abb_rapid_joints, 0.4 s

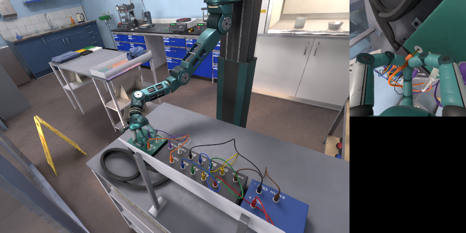R joints 9 47 43 64 -55 145, 699 78 908, 11 66 -74, -93 -20 -32, 9, tips 0 -15 137, 9 5 134, -12 7 137. Torso joints 666. Base. Camera 939 643 1503, -47 -64 -60, -74 66 -12
MoveAbsJ [9.5,46.9,42.9,63.8,-55.4,144.6], vmax, fine, tool0;
g_MoveTo 9.2;
Set_thumb [0.0,-14.8,136.5];
Set_index [9.2,5.3,134.5];
Set_middle [-11.6,6.7,137.0];
Set_torso [666.1];
Set_base [0.0,0.0,0.0];

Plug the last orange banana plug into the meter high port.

MoveAbsJ [9.5,47.2,41.4,64.5,-54.9,143.3], vmax, fine, tool0;
g_MoveTo 5.9;
Set_thumb [0.0,-12.2,135.0];
Set_index [9.0,5.2,134.3];
Set_middle [-9.1,3.2,134.5];
